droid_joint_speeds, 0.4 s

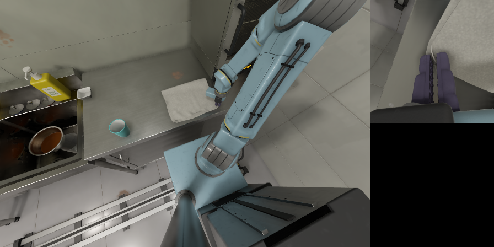R joints 57 25 33 142 -52 30 -122, 319 -163 22, -7 -5 -100, 76 65 -9, 5. Torso joints 491. Camera -1 162 607, 42 -16 -90, -36 -93 0

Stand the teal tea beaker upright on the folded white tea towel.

[0.11, -0.01, -0.01, 0.03, 0.00, -0.03, -0.09, 0.78, 0.000]
